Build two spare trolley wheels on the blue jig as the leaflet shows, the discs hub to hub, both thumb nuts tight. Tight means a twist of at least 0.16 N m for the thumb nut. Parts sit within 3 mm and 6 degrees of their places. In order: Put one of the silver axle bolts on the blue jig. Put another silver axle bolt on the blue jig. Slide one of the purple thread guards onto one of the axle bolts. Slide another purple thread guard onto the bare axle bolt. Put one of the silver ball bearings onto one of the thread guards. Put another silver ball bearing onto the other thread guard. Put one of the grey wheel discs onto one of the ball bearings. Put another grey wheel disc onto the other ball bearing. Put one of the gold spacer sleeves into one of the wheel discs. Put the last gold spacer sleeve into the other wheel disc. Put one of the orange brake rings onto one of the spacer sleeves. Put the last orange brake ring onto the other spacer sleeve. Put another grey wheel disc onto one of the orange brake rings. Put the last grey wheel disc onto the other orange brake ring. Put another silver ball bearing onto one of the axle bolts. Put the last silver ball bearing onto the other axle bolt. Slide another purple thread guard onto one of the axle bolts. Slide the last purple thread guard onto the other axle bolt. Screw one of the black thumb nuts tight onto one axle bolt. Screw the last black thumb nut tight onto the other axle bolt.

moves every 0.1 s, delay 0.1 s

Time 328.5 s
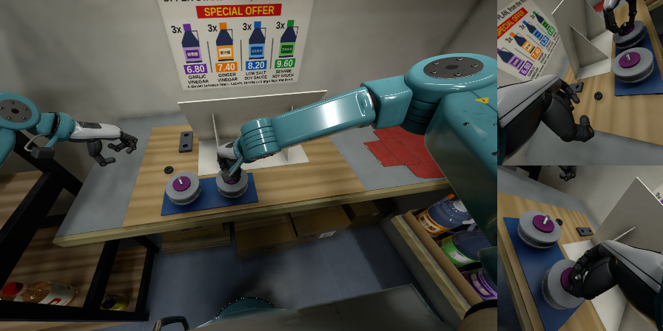C549 R488608336500600500441500581025t516526624i524566625m507566626e572536316 L408598342500600500435500424019t517477607i517430608m506457574e381570258

R500500500500517500500t502523493i499489497m499489495
R500500500500523500500t502523492i498488496m499487495e482501502
R500500500500526500500t503524492
R500500500500526500500t504525492i498488497m500487495
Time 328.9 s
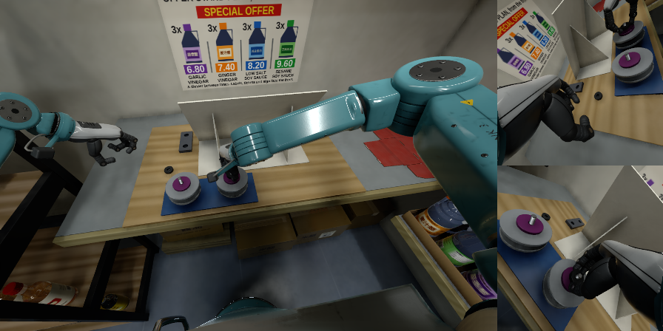C549 R488608335500600500463500593023t513527624i524565625m506566625e568538316 L408598342500600500435500424019t517477607i517430608m506457574e382570258

R500500500500526500500t507528490i498487496m500485494
R501500500500523499500t510531488i497486496m499483493
R501500500500514499500t512531488
Rt514531488
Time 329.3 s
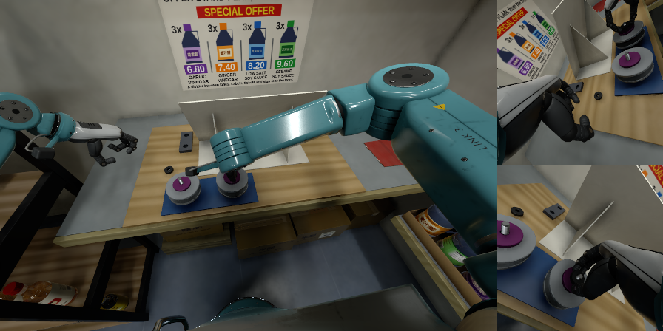C549 R487608335499600500496500600022t508528623i525563625m506567625e560540317 L408598342500600500435500424019t517477607i517430608m506457574e382570258

Rt515531488
hold
R502500500500499500500t511521494i498491497m500488496
R502500501500492500500t502505499i499498499m500497499e507494500
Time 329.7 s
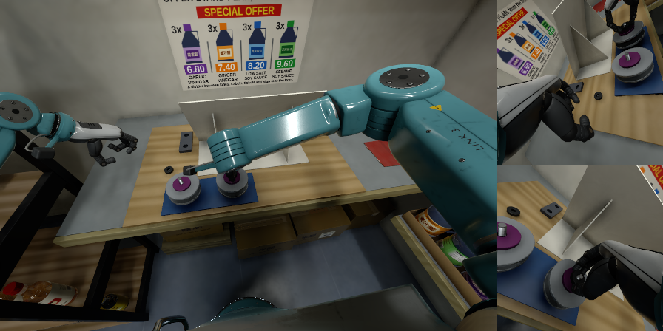C549 R487608335499600500497500600022t508528623i524563625m506567625e559540317 L408598342500600500435500424019t517477607i517430608m506457574e382570258

R502500501500487499500t500499500i500501500m500501500
R501500500500491499500t499499500i500501500m500502500
R501500500t499499500i500502500m500502500
R501499500t500499500i500502500m500502500
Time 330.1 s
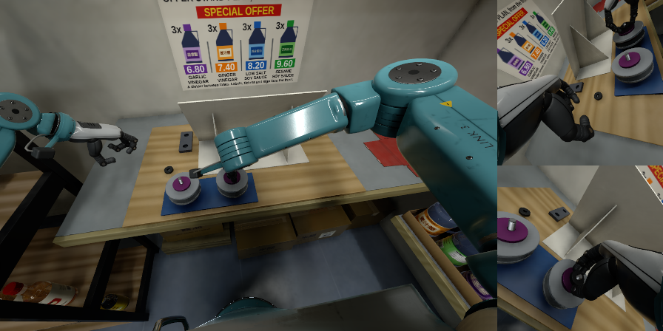C549 R487608335500600500485500599026t508526624i525565625m506569625e561538317 L408598342500600500435500424019t517477607i517430608m506457574e382570258

R501497500t502494500i500508500m500506500
R500494500t505491500i500512500m500508500
R499490500t506493501i499510500m500505500
R499484500i499504501
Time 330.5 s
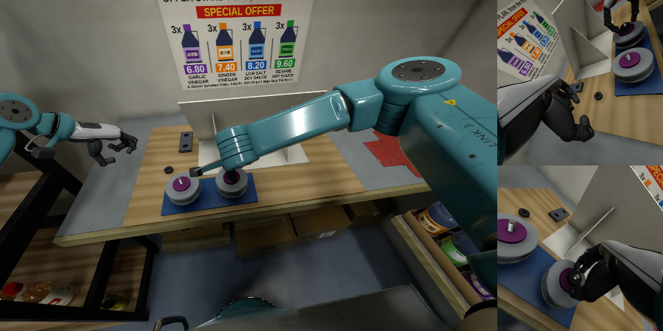C549 R488606336500600500485500599041t511519624i525575625m506575626e562538317 L408598342500600500435500424019t517477607i517430608m506457574e381570258

R500479500t503499500i499500500
R500476500t502500500m501500500
R500479500
R500488500
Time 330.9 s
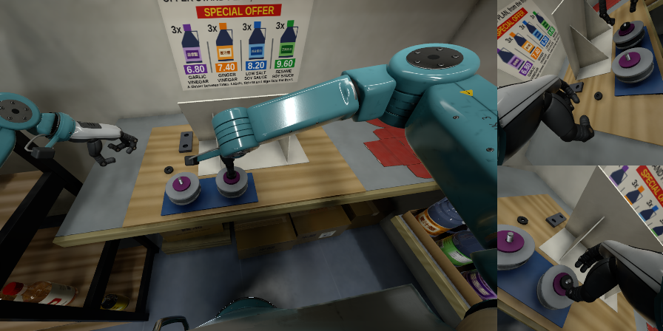C549 R487597336500600500485500599044t515517624i524576625m506576626e563533316 L408598342500600500435500424019t517477607i517430608m506457574e381570258

hold
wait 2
Lt500501502i500498503m500500502
Lt501507510i500489512m499498516
Lt502520517i502476517m498483537
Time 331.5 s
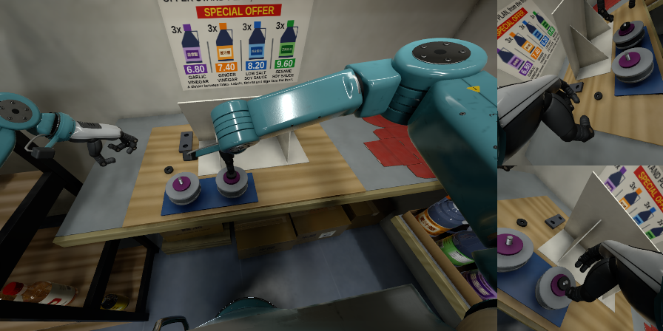C549 R487595336500600500485500599044t515517624i524576625m507576626e563532316 L408598342500600500435500424020t517477608i517428610m506457575e382570258

Lt499530514i503470512m499451547
Lt499527507i505478504m501442534
Lt498517500i506490499m502458513
Lt498507498i504497499m502478501
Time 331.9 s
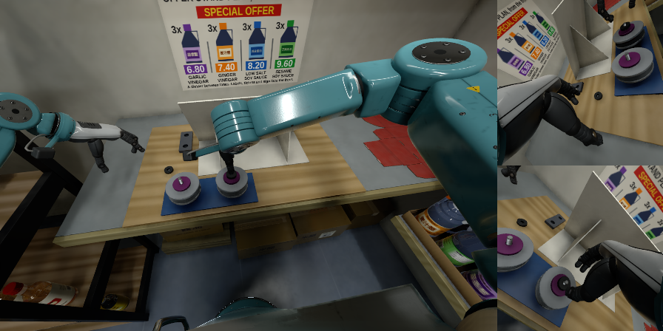C549 R487595336500600500485500599044t515517624i524576625m507576626e563532316 L408598342500600500435500424096t517510624i522396625m506403626e382570258

Lm501491499
Lm500495500
hold
hold
R513498498e514496499 L508503507500496500500t500489502i500509501m500507500
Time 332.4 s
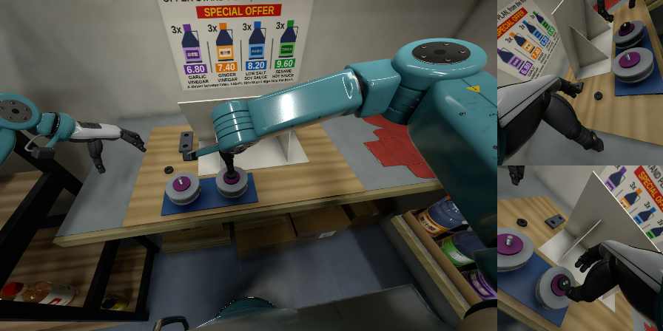C549 R487595336500600500485500599044t515517624i524576625m507576626e563532316 L408598342500600500435500424096t515512623i524395624m506394625e382570258

R527495496t500497500i500503500m500503500e528494497 L517507514500492500500t500486502i500512501m500512500
R540493495t500496500i500504500m500505500e539493494 L526513520500489500500t500483501i500515501m500512500
R547493494t500498500i500502500m500503500e548494490 L529518523500486500500t500487500i500513500m500512500
R550495493t500494500i500506500m500506500e550494485 L527526523500485500500t500488500i500512500m500512500
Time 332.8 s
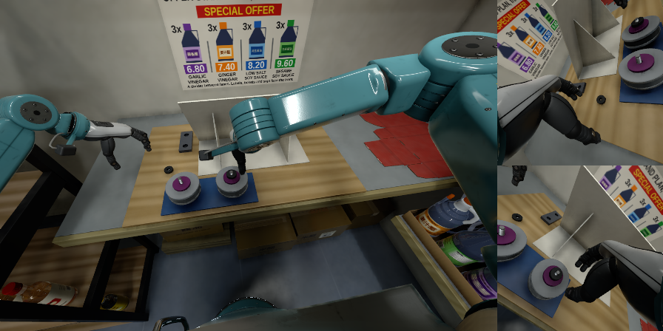C549 R497593334500600501485499599048t515515624i524578625m507578626e573529315 L414600347500600500443500418079t515499624i523407625m506404625e385571262

R550494493t500498500i500502500m500502500 L524528520501485500500t500493500i500511500m500512500
R551495492t500493500i500507500m500507500 L518525513501488500500t500493500i500505500m500510500
R550497492t500498500i500502500m500501500 L511521508500492500500i500504500m500505500
R542497494t500493500i500507500m500506500 L505511505500496500500t500499500i500501500m500501500
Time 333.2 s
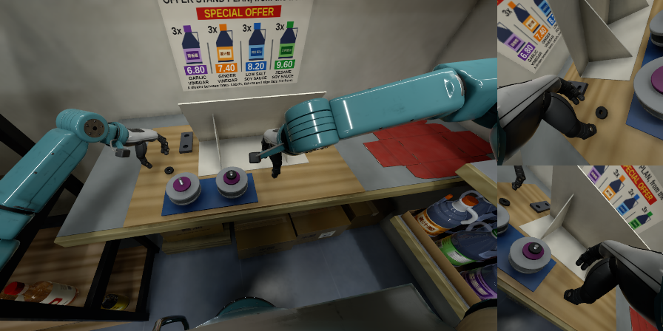C549 R519592331500600501485499599057t515511624i524583625m507583626e595530307 L424612356500600500461500408054t515488624i523420625m506418625e393577267

R532498495t501489500i500510500m500510500 Lt500495500i500504500m500502500
R518499497t501485500i500515500m500515500 Lt499500500i500501500m500501500
Rt500483499i500513500m500517500 Lt500496500i500502500m500503500
Ri500508500 Lt500501500i500499500m500501500
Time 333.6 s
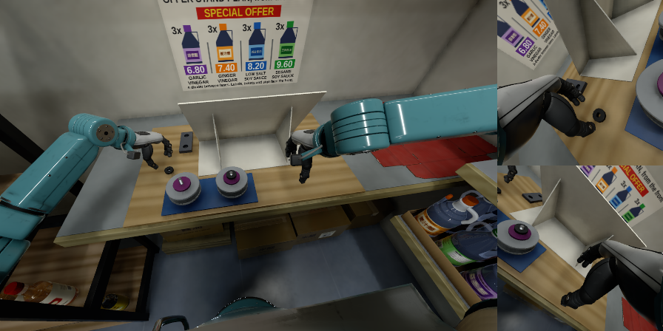C549 R533591329500600500485500599085t515497625i524598625m507597626e609531297 L426615357500600500464500407047t515484624i523423625m506421625e394579268

Ri500505499m499507499
Ri500503499
hold
hold
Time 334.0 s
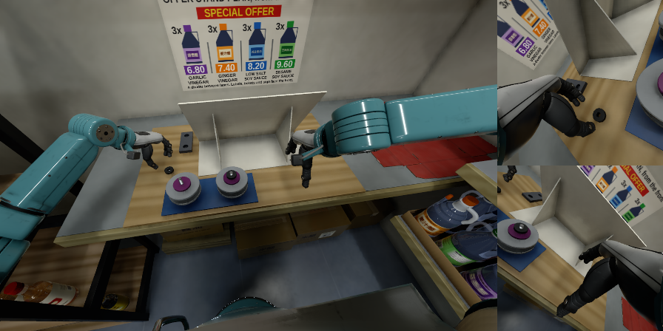C549 R533591329500600500485500599096t515488623i524602625m506606625e609531298 L426615357500600500464500407047t515484624i523422625m506422625e394579268

hold
hold
L503507499
L506514499
L506520499500499500500
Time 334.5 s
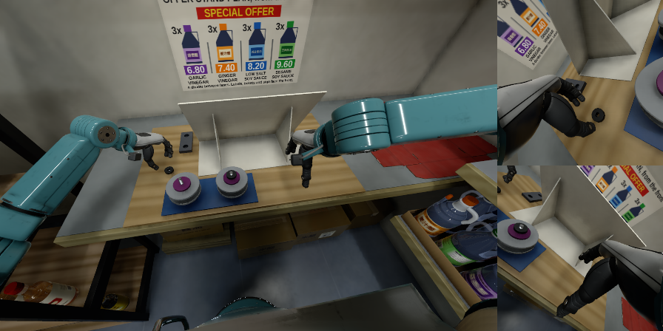C549 R533591329500600500485500599096t515488623i524603625m506606625e609531298 L426617357500600500464500407048t515485624i523422625m506422625e395579268

Ri500503499 L504520499
L502518499
L501515499
L500511500
